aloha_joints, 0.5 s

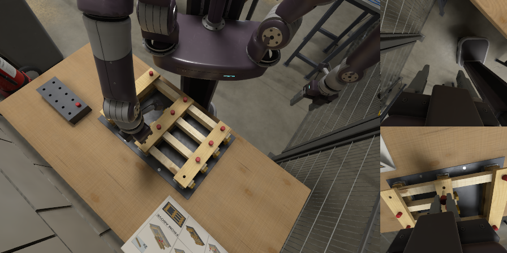R joints 6 19 24 112 0 26 30, 390 -224 181, 0 0 -100, -59 -81 0, 16. L joints 59 13 28 129 0 10 -71, 188 404 156, 0 0 -100, -20 -98 0, 69. Torso joints 786. Base. Camera 562 -85 768, -36 4 -93, -6 100 7
[1.035, 0.235, 0.486, 2.243, -0.002, 0.180, -1.238, 0.74, 0.109, 0.324, 0.412, 1.957, -0.001, 0.448, 0.521, 0.18, 0.786, 0.000, 0.000, 0.000]

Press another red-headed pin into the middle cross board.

[1.034, 0.215, 0.532, 2.214, -0.002, 0.183, -1.237, 0.74, 0.112, 0.391, 0.391, 1.975, -0.001, 0.384, 0.518, 0.01, 0.788, 0.000, 0.000, 0.000]
